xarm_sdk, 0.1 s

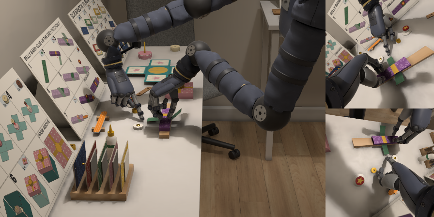R 611 -136 21, 21 -25 -95, -61 72 -33, 0, tips 33 78 95, 27 144 97, 5 40 64, -10 37 59, -22 38 54. L 464 -18 49, 0 5 -100, -100 0 0, 12, tips 15 -32 125, 24 -59 126, 6 -59 125, -10 -40 66, -21 -39 59. Camera 341 1471 740, 8 -91 -41, -100 -7 -3
right.set_servo_cartesian([611.3, -136.3, 21.4, -160.9, -0.1, -140.1])
right.set_gripper_position(0)
right.move_thumb(32.8, 78.0, 94.9)
right.move_index(27.3, 143.8, 96.6)
right.move_middle(5.4, 40.1, 63.7)
right.move_ring(-10.1, 37.3, 58.6)
right.move_little(-22.2, 37.8, 54.4)
left.set_servo_cartesian([463.7, -17.5, 48.7, 179.8, 2.8, -90.3])
left.set_gripper_position(106)
left.move_thumb(14.8, -31.8, 124.5)
left.move_index(24.0, -58.8, 125.6)
left.move_middle(6.4, -58.8, 125.5)
left.move_ring(-9.7, -40.3, 65.8)
left.move_little(-21.2, -38.7, 59.2)

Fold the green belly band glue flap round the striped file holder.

right.set_servo_cartesian([611.2, -136.4, 21.4, -160.9, -0.1, -140.1])
right.set_gripper_position(5)
right.move_index(27.4, 143.0, 97.4)
right.move_middle(5.4, 40.7, 63.5)
right.move_ring(-10.1, 37.3, 58.5)
right.move_little(-22.0, 37.9, 54.4)
left.set_servo_cartesian([462.6, -21.8, 48.6, 179.8, 1.2, -90.3])
left.set_gripper_position(23)
left.move_thumb(14.8, -36.8, 124.5)
left.move_index(24.0, -52.8, 125.6)
left.move_middle(6.4, -53.8, 125.5)
left.move_ring(-9.7, -40.3, 65.6)
left.move_little(-20.4, -38.8, 58.6)
